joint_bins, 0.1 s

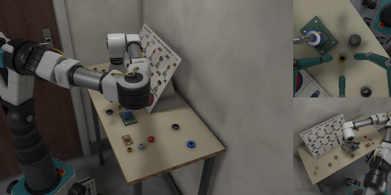R joints 45 94 -42 132 -88 88 145, 309 -340 56, -1 0 -100, 26 96 0, 55, tips 0 -31 199, 32 18 200, -30 17 199. Torso joints 306. Base. Camera -524 -985 875, 68 40 -61, 51 -86 0

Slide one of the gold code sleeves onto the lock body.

127 128 127 128 126 127 129 54 128 126 128 125 127 128 130 127 128 128 128 128 128
